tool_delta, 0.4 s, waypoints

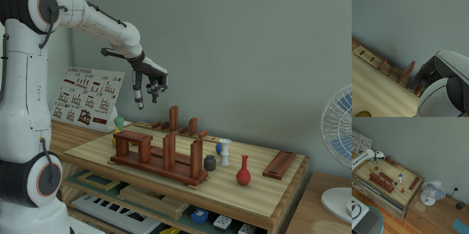R -109 283 1207, 3 100 5, 53 -6 84, 43, tips 22 22 177, 22 111 178, 9 62 105, -14 57 94, -30 55 85. Base. Camera 475, 0 28 96, 100 0 0

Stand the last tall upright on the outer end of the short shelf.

R499647519499500500501t500500499i500500500m500500500r500500500l501500500 B500500500
